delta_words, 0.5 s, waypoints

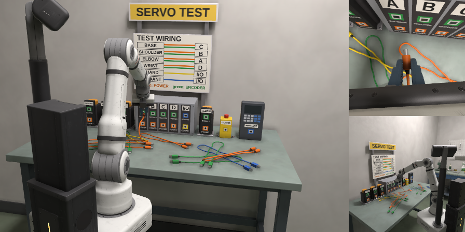R -154 420 1520, -2 90 43, 100 0 3, 14. Base. Camera 557, 1 27 96, 100 -2 0

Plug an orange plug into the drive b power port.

R right 32 down 77 away 28 cw 12 close 13 B499500500
